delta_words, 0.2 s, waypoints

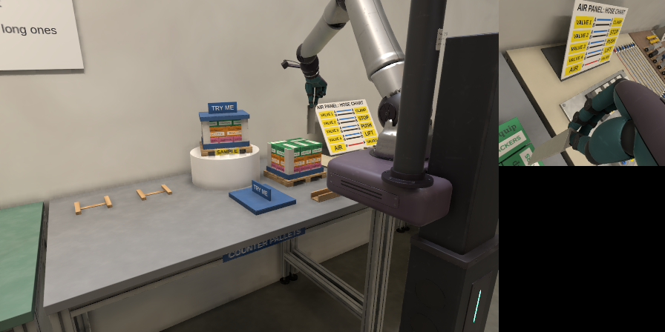R 264 145 1346, 2 100 2, 50 -3 86, 0, tips 15 40 124, 24 53 126, 7 54 125, -10 43 56, -22 42 51. Base. Camera 1275, -1 29 96, 100 3 0

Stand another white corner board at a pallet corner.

R left 10 down 1 away 25 tipaway 1 cw 12t501510496i499495498m499494497r500500500l501499501 B500500500
